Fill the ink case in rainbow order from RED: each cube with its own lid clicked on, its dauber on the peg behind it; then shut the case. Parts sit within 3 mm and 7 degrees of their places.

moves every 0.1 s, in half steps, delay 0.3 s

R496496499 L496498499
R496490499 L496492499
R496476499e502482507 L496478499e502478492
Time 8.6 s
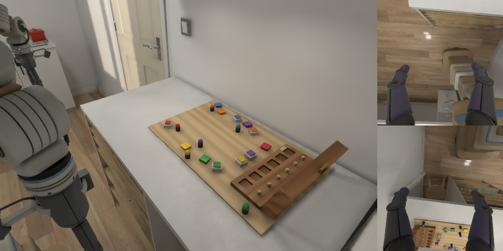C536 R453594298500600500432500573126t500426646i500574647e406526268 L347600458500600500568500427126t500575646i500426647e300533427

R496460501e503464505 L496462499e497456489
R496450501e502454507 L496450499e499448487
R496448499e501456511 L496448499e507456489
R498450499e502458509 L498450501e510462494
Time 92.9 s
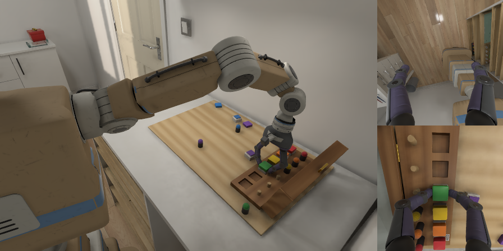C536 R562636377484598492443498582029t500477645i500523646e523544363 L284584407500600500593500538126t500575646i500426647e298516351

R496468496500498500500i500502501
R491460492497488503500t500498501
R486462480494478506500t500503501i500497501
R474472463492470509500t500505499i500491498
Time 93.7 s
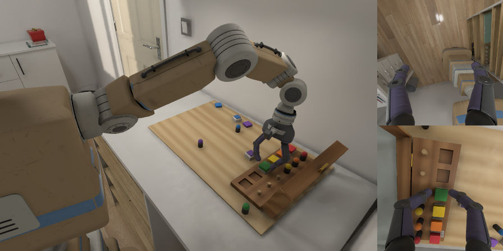C536 R559628373483597486432499573031t500476646i500523647e520538364 L284584407500600500593500538126t500575646i500426647e298516351

R437498418477442509500t500496501
R449500427480450506500
R461504437483458503500
R476512456487470502500
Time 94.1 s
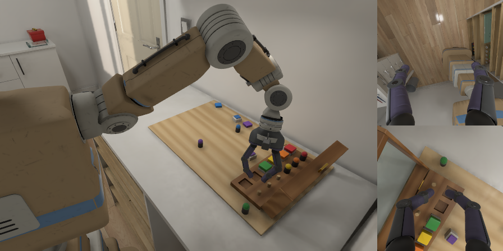C536 R546627356485593466408500539025t500479646i500520646e514528359 L284584407500600500593500538126t500575646i500426647e298517351

R487520473492478500500
R494514489496488501500
hold
hold
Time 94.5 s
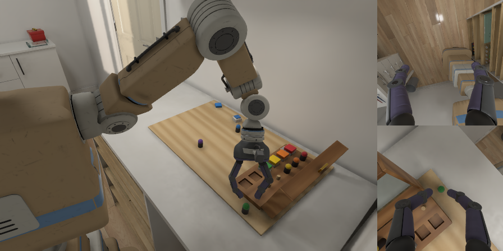C536 R538628343496588452400501508029t500477646i500522647e511524357 L284584407500600500593500538126t500575646i500426647e298517351

hold
R497514497
R497528497
R499532499
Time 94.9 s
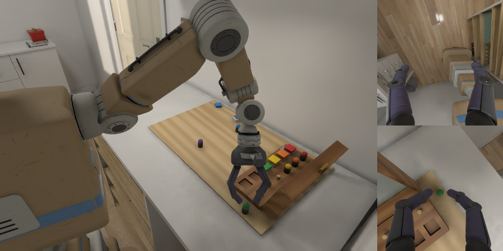C536 R537630342499587450400500503029t500477646i500522647e512525357 L284584407500600500593500538126t500575646i500426647e298517351

R499526499t500505500i500495500
R500518497
R500512497t500505500i500495500
R499506499t500505500i500494500
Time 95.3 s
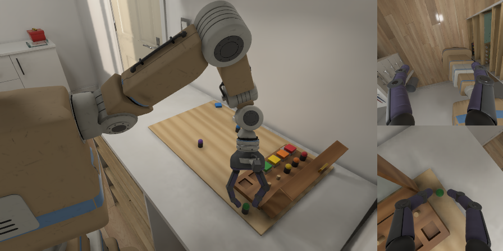C536 R537635342498587450400500503029t500477646i500522647e514528358 L284584407500600500593500538126t500575646i500426647e298517351

Rt500505500i500495500
Rt500501500i500498500
Rt500505498i500490496
Rt500511495i500482492
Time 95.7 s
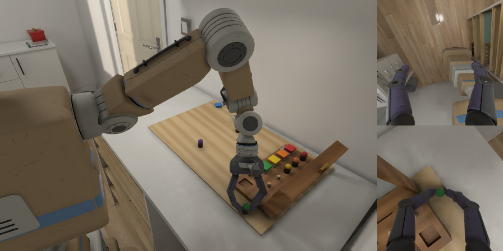C536 R537639342498587450400500503018t500482646i500517647e516531359 L284584407500600500593500538126t500575646i500426647e298517351

R499494496t500515493i500477489
R500480497500498500500i500479490
R501466501500492500500t500515494i500478490
R509454511501480499500t500514494
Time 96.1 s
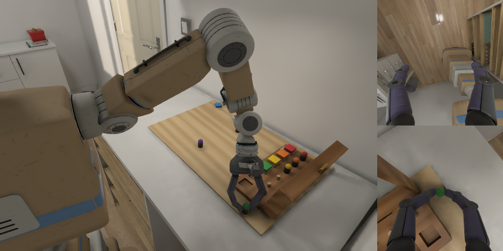C536 R537639342498587450400500503015t500484646i500515647e516531359 L284584407500600500593500538126t500575646i500426647e298517351

R521450521500470500500
R540456534500458500500
R555468543500448500500
R561480549500444500500
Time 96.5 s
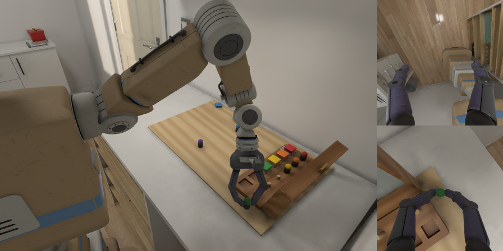C536 R538633343503587450400500496014t500485645i500515646e513526358 L284584407500600500593500538126t500575646i500426647e298517351

R565486550500442500500
R565492550501442499500
R563496548501444499500
R557496542501448499500e507508499
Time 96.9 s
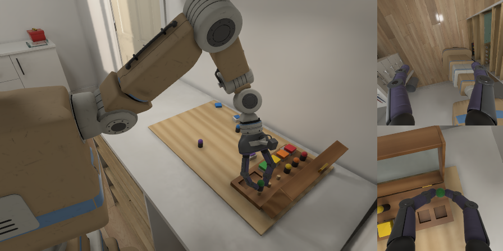C536 R549626352519587454408500461014t500485645i500515646e509522363 L284584407500600500593500538126t500575646i500426647e298517351

R547500535501454499500
R530510521501466499500
R516516510501476499500
R506510503501486499500
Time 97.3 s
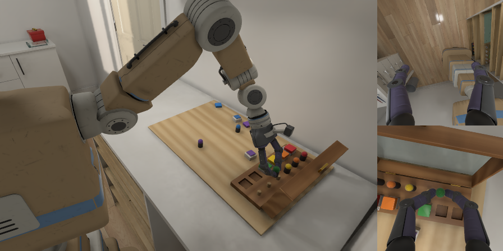C536 R564625364536587466432500427014t500485645i500515646e510523364 L284584407500600500593500538126t500575646i500426647e298516351

hold
hold
hold
R500506497
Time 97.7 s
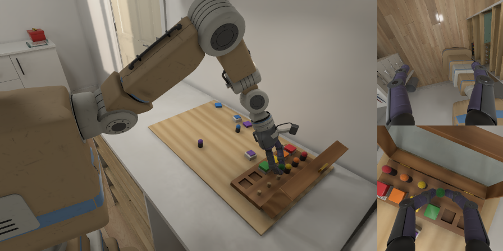C536 R568628367542587474447500415014t500485645i500515646e511524363 L284584407500600500593500538126t500575646i500426647e298516351

R500514497
R500518497
R499518499
R499514499
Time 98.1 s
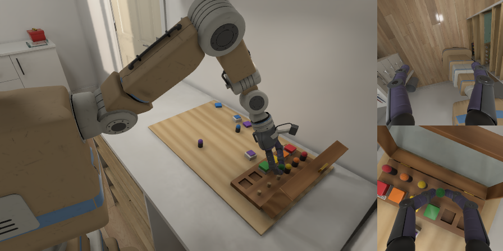C536 R568629367543587474447500415014t500485645i500515646e512525363 L284584407500600500593500538126t500575646i500426647e298516351

R499512499
R500510497500500500500
R500506497t500511496i500483493
Rt500504499i500494498
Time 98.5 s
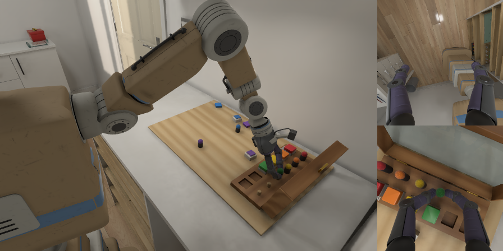C536 R569633367543587474447500415014t500485645i500515646e514527364 L284584407500600500593500538126t500575646i500426647e298516351

Rt500499500i500501500
Rt500497500i500503500
Rt500495500i500504500
hold
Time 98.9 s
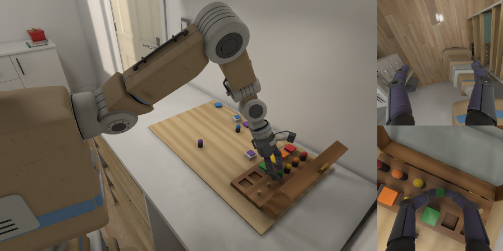C536 R569635367543587474447500415015t500484646i500515646e514529365 L284584407500600500593500538126t500575646i500426647e298516351

Ri500503500
hold
R497496497t500499500i500502500
R497482497
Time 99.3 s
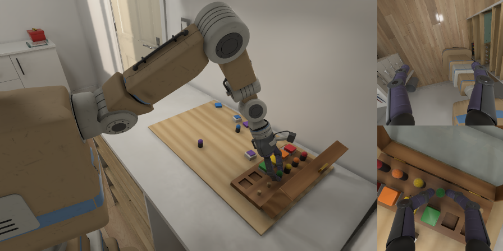C536 R569635367543587474447500415023t500480646i500519647e514528365 L284584407500600500593500538126t500575646i500426647e298516351

R500466497t500499500
R499458501500492500500
R494458509500482500500t500494500i500506500
R486466531500472500500t500492500i500507500
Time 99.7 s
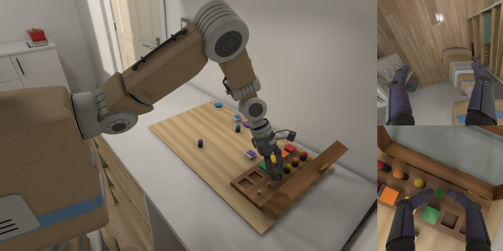C536 R568633367543587474447500415027t500478646i500522647e514528365 L284584407500600500593500538126t500575646i500426647e298516351

R481474557500462500500
R477484584500456500500
R472492599500454500500
R468498609500450500500i500501500
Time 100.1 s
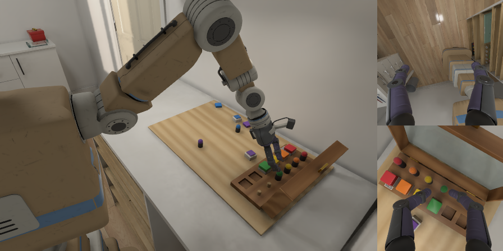C536 R567625373546586481461500408038t500472646i500527647e509522363 L284584407500600500593500538126t500575646i500426647e298516351

R468500612501450501500
R470500616501450501500
R471500615503450500500
R470502613503450500500
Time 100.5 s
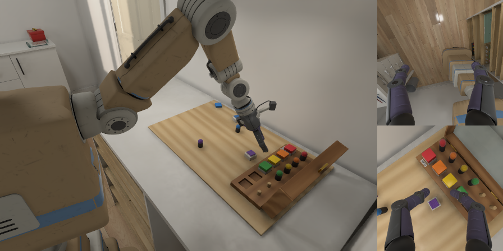C536 R562624392550586495491499400042t500470646i500529647e507520367 L284584407500600500593500537126t500575646i500426647e298516351

R467500616501450499500
R468500615500450500500
R470500616501450501500
R470500613503452500500
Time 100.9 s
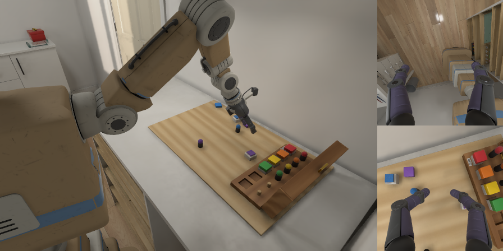C536 R556625418548587514528500404043t500470646i500529647e508522374 L284584407500600500593500538126t500575646i500426647e298516351

R470500616503450500500
R470502613501450499500
R468502615501448499500
R470500613503450500500
